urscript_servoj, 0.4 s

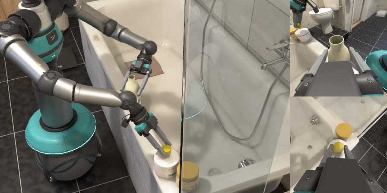R joints 75 26 -85 48 -122 45 -144, 686 -213 693, 64 -3 -77, -5 -100 0, 36. L joints 28 36 -33 85 106 -71 -77, 414 43 684, 0 -91 -42, -100 0 0, 72. Torso joints 50. Camera 1058 -1075 1727, -35 68 -64, 90 43 -4
servoj([1.3017, 0.4508, -1.4808, 0.8373, -2.1277, 0.7779, -2.5048]) # right
rq_move(142) # right
servoj([0.4905, 0.6202, -0.5713, 1.4822, 1.8417, -1.2335, -1.3442]) # left
rq_move(26) # left
set_torso([0.050])

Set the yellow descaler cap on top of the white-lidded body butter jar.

servoj([1.2593, 0.4308, -1.4898, 0.7915, -2.1387, 0.7226, -2.5045]) # right
rq_move(255) # right
servoj([0.4869, 0.6153, -0.5717, 1.4712, 1.8416, -1.2335, -1.3568]) # left
rq_move(1) # left
